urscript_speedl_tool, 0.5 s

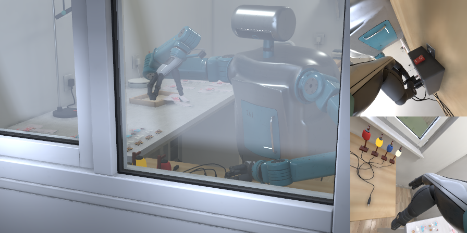R -33 445 2050, 0 100 0, -84 0 -54, 96, tips 15 -12 123, 21 106 124, 4 106 125. L 141 635 1701, -92 31 26, -26 4 -97, 1, tips 19 -34 106, 19 -56 108, 7 -44 65. Camera 703, 0 25 97, 100 1 0

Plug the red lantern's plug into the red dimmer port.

speedl(in_tool([0.000, 0.000, 0.000, 0.00, 0.00, 0.00]), a=5) # right
rq_move(0) # right
set_thumb([0.000, 0.000, 0.000]) # right
set_index([0.000, 0.000, 0.000]) # right
set_middle([0.000, 0.000, 0.000]) # right
speedl(in_tool([0.012, 0.000, 0.004, 0.00, 0.00, 0.00]), a=5) # left
rq_move(255) # left
set_thumb([0.000, 0.000, 0.000]) # left
set_index([0.000, 0.000, 0.000]) # left
set_middle([0.000, 0.000, 0.000]) # left
